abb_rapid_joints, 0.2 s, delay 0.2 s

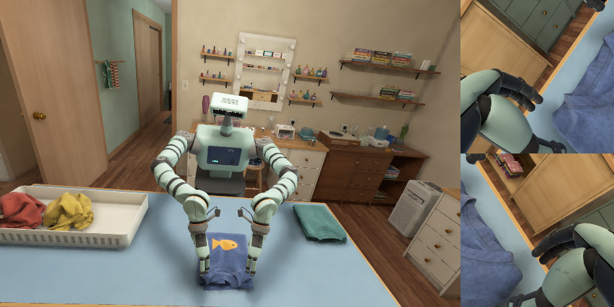R joints 98 35 -70 56 94 -75 53, 714 -85 887, -11 -2 -99, 97 23 -11, 53, tips 13 7 105, 18 72 105, 4 72 105. L joints 98 35 -70 57 94 -76 54, 711 81 888, -12 2 -99, -97 23 12, 52, tips 12 -7 105, 18 -72 105, 3 -72 105. Torso joints 158. Base. Camera 1201 -94 1514, -91 11 -41, 7 99 11
T_ROB_R: MoveAbsJ [97.6,35.1,-70.4,56.2,94.0,-75.3,52.6], vmax, fine, tool0;
T_ROB_R: g_MoveTo 52.7;
T_ROB_R: Set_thumb [12.7,6.9,104.7];
T_ROB_R: Set_index [18.0,72.0,105.2];
T_ROB_R: Set_middle [3.7,72.4,104.9];
T_ROB_L: MoveAbsJ [97.7,34.8,-70.1,56.7,93.9,-76.4,53.9], vmax, fine, tool0;
T_ROB_L: g_MoveTo 52.1;
T_ROB_L: Set_thumb [12.4,-7.1,104.6];
T_ROB_L: Set_index [18.0,-71.5,105.4];
T_ROB_L: Set_middle [3.1,-72.1,105.3];
Set_torso [158.1];
Set_base [0.0,0.0,0.0];

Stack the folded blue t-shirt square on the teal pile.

T_ROB_R: MoveAbsJ [94.4,30.1,-71.1,49.0,88.4,-68.6,49.4], vmax, fine, tool0;
T_ROB_R: g_MoveTo 53.0;
T_ROB_R: Set_thumb [12.3,6.6,104.6];
T_ROB_R: Set_index [17.9,72.2,105.2];
T_ROB_R: Set_middle [3.7,72.5,104.9];
T_ROB_L: MoveAbsJ [94.6,30.0,-70.9,50.1,88.0,-69.6,51.8], vmax, fine, tool0;
T_ROB_L: g_MoveTo 51.9;
T_ROB_L: Set_thumb [12.5,-7.4,104.6];
T_ROB_L: Set_index [18.0,-71.7,105.4];
T_ROB_L: Set_middle [3.2,-72.5,105.3];
